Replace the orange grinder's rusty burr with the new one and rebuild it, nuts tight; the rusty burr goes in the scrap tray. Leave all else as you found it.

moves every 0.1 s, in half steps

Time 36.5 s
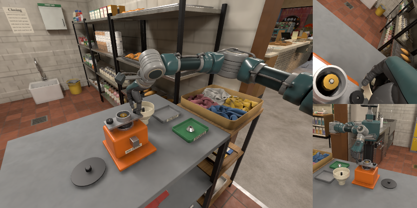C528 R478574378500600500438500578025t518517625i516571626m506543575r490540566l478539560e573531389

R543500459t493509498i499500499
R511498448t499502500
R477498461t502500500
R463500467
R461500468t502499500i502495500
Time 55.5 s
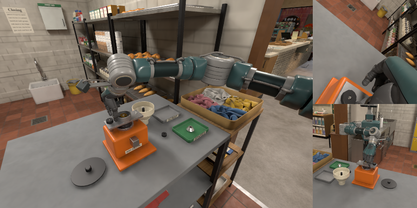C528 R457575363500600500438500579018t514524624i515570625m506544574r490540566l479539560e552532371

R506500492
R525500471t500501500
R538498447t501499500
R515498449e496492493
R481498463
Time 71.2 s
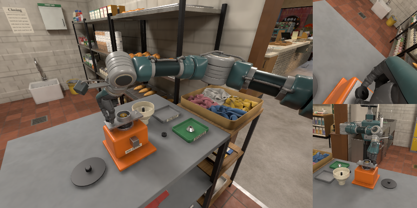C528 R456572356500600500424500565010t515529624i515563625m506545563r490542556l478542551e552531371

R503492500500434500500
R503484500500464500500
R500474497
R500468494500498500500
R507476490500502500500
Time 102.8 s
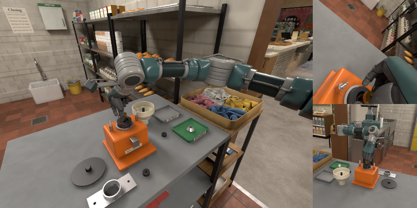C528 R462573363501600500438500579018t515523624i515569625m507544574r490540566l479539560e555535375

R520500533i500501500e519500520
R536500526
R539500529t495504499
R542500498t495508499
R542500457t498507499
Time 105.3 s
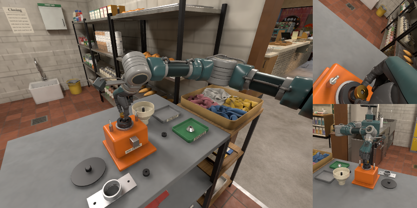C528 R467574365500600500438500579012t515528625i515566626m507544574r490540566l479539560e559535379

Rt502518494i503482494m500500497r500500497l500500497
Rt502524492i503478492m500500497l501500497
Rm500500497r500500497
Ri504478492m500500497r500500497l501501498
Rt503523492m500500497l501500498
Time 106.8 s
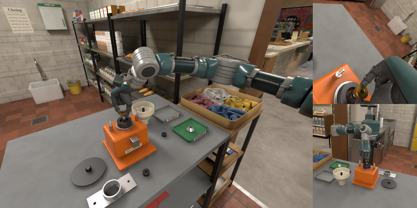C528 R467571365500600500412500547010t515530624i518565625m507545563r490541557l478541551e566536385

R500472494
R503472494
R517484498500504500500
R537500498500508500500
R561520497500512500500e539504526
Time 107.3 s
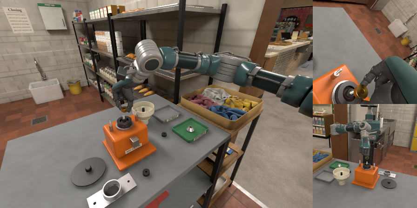C528 R471567365500600501412499548010t516530624i518565625m507545563r490542556l478541551e568535386

R579536499500514500500
R588546499499516499500
R588552496499518499500
R586556495500518500500
R585558496500518500500
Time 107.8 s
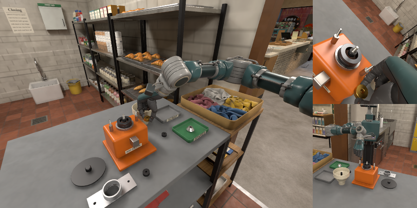C528 R493579365499600500420499560010t516530624i518565625m507545563r490542556l478541551e583540395

R585560496500518497500
R582562496500516497500e551526515
R579564496500516497500e553526515
R578568498500518500500t505523492r499501500e552530511
R572572497500518500500e544536505
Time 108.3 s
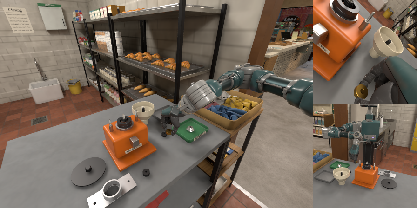C528 R515596365500600500431499572010t516530624i518565625m507545563r490542556l478541551e598548399

R561574497499516499500e540536504
R540566498500512497500
R520554498501508499500
R506534497
R502518496
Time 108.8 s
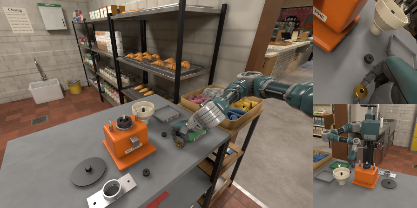C528 R524612365500600500438500579010t518530624i517565625m507545563r490543556l478542551e603556399

hold
R500500497
hold
Rt501522492
Rt501517495i501483494
Rt500506499i500494499
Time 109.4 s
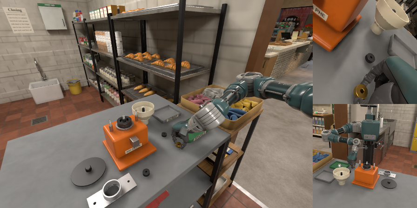C528 R524613365500600500438500579010t518530624i517565625m507545563r490543556l478541551e603557399

Rt500499500i500501500
hold
Rt501499500i501502500
Rt501498500i501502500
R500498497t500493500i500506500m500500502r500499501l500499501
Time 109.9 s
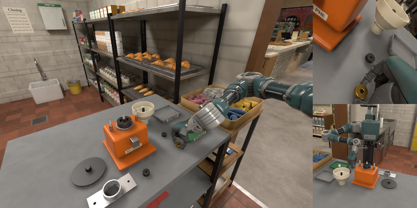C528 R524613365500600500438500579015t518526624i518568625m507545563r490543556l478541551e603557399

Rt498491500i498510500m500499506r500498504l500499504
Rt498493500i498509500r500499503l500499503
Rt498497500i498503500m500500506r500499506l501498503
R500496497i499499500m499500506r500499505l501498503
R500486497t499500500r500499505l501499503
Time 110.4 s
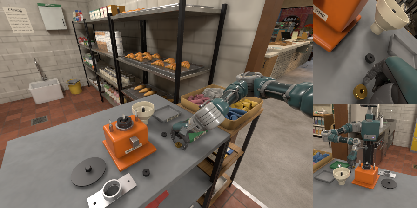C528 R524612365500600500438500579026t516519624i515576625m506544572r490540563l478539557e603557399

R500468497t499497500i500502500r500500502
R496440498499500501500t500491500i500508500m500500501r500500502l501500502
R487416498497500503500t500486500i500513500e496458504
R473402498498500504500t500488500i500512500e482452501
R456402498497500506500e469452496
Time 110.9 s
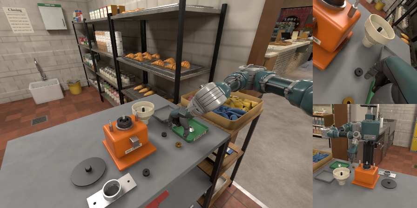C528 R520593365498600499438499579046t515505624i515589626m506544574r490540566l479538559e601549400

R442410497496500504500t500497500
R432416498496500504500
R424426498497500503500
R415436498498500504500
R408446496497500506500
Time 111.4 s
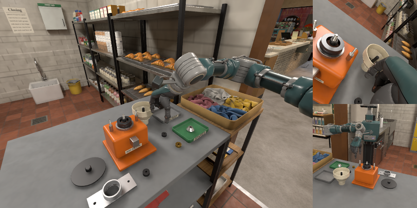C528 R500573365495600495438500579049t515503624i515590626m506544574r490540566l479538559e587539396

R404454498497500506500
R401464498497500506500e431480466
R401476498e434482463
R404492498498500504500
R415510498497500506500
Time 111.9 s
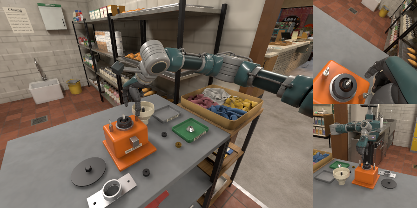C528 R473567365492599492438501579049t515503624i515590626m506544574r490540566l479538559e568535387

R442526500
R472536499501502504500
R490526498
hold
hold
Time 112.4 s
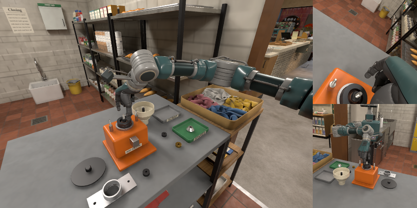C528 R467572365489599492439500579049t515503624i515590626m506544574r490540566l479538559e564538383

hold
hold
R501502499
hold
R500500497
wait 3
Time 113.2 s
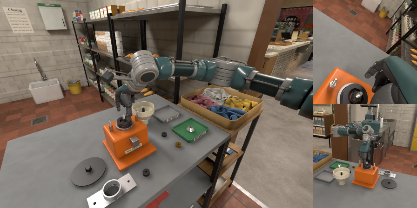C528 R467572365489599492439500579049t515503624i515590626m506544574r490540566l479538559e564538383

R500510497
R500522497
R500532497
R500534497
R502530496
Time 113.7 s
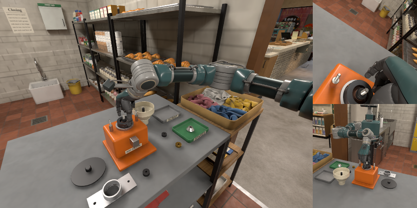C528 R467579365489599492439500579049t515503624i515590626m506544574r490540566l479538559e564542383

R502522496e503504503
R500510497e501498501
Re500500500
hold
Rt500502500i500498500
Rt500505500i500496500
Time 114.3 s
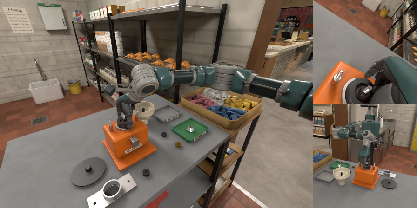C528 R467582365489599492439500579047t515504624i515589626m506544574r490540566l479538559e564542384

Ri500496500
Rt500504500i500496500
Rt500504500i500495500
Rt500504500
Rt500504500i500495500
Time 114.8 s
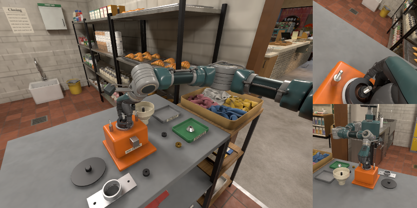C528 R467582365489599492439500579037t515511624i515582626m506544574r490540566l479538559e564542384

Rt500504500i500495500
Rt500499500i500495500
Rt500508499i500491499l500501500
Rt502528495i503473494m500500497r500500497l500501498
Rt504545486i505459485
Rt504548483i506455482m500500497r500500497l501500497
Rt505550482i505453481m500500497r500500497l501501498
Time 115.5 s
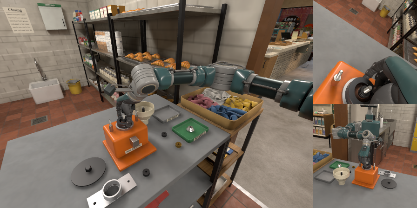C528 R467582365489599492439500579032t514515624i517579625m506544571r490540563l479539556e564542384

Ri503452480m500500497l501501498
Rt507547483m500500497r500500497l500500498
Ri507450480m500500497l500500498
R500494497m500500497r500501497l500500498
R500474497
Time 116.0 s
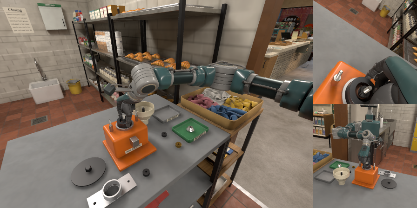C528 R467581365490599492439500579031t516516624i514580625m506544566r490541559l479540553e564542384

R500448497t504546482m500500497r500501497l500501498
R503428497
R503422494
R512436489t503545483m500501499r500501499l500501499
R523460481
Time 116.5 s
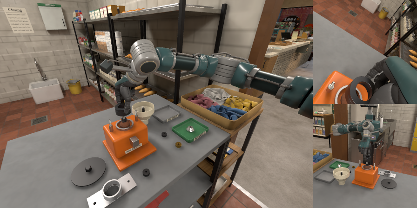C528 R469565364489599492439500579031t517517624i514582625m506544563r490542556l478542551e563535383

R546494467e521498516
R566522453e531508523
R578546445e532524525
R579560444e528530520
R575570445t502544483i508448479r500501499
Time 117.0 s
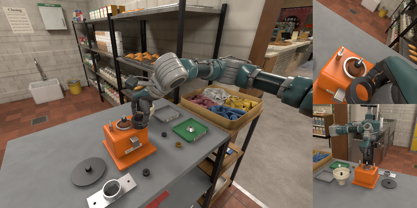C528 R487574352489599492439499579031t517517624i514582625m506545563r490542556l478542551e571538388

R572576448
R568580452
R563584453
R556592457e513548505
R547594466e511550500
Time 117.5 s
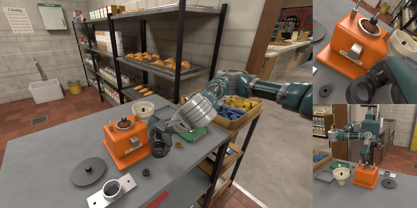C528 R503597340489599492439499579031t513518624i516582625m506545563r490543555l478542551e575550390

R532584478e511546500
R516570488e507540496
R504546493e504524499
R502524496
hold
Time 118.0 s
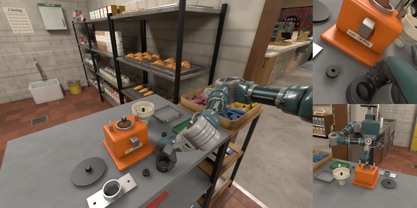C528 R506610338489599492439500579031t513518624i516582625m506545563r490543555l478542551e576559390

Rt507543484
hold
hold
Rt503523495i502471495
R500498497t499500500i500500501
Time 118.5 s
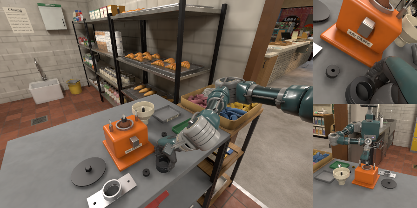C528 R506610338489599492439500579032t514517624i516582625m506545563r490543555l478542551e576559390

Rt499500500i500501500
R502498496t499500500i500502500
R500496497t499499499i500502499
R500492497t499498500i500502500
R500482497t501489500i500508500m500499504r500499504l500499503
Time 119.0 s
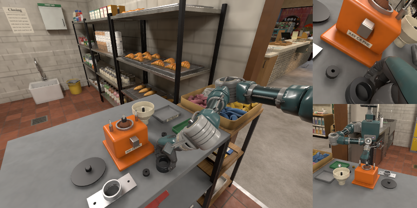C528 R506609338489599492439500579037t513513624i516586625m506545563r490543556l478542551e576559390

R500468497t501487500i499510500m500499506
R494440503501500499500t502491500i500506500m500500506r500498507l501498506
R484418510503500497500i499500500m500500506r500499503l500499503e490450501
R469408516503500494500i500497500m500500505l500500503e484442498
R457410524503498494500i499497500m500499504r500500502l500500502e485444495
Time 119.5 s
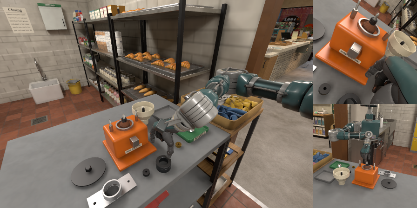C528 R502591341492599493439500579050t515503624i515592625m506544572r490541562l478540557e574549390

R445418533504498496500t500501500e483448494
R440424538504500496500t500505500i500495500m500500501r500499504l501499503
R433432542504500496500t500510500i500490500l501499502
R427438545504500496500t500513500i500486500
R424450548504500496500t500512500i500487500
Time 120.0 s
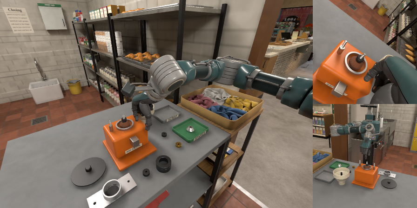C528 R484573353497600497438500579033t515513624i515579625m506544574r490540566l479539560e568537386

R421456551504500496500t500511500i500489500e464468471
R425472549504500496500t500508500i500496500
R432486545506500497500t500501500i500496500
R454506530t500501500
R476518515503500500500t501501500i501497500
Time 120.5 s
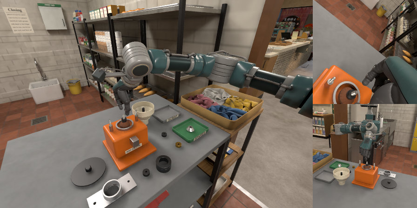C528 R468569364500600500438501579021t515521624i515571625m506543574r490540566l479539560e559533379

R491518503t502514497i502486497m500500498r500501498l500501498
Rt501500500i499500500m500500501r499500500l500501500
Rt500509498i500491498m500500499r500500499l500500499
Rt499495502i499507502m500500501r500500501l500499501
R501502499m500500501
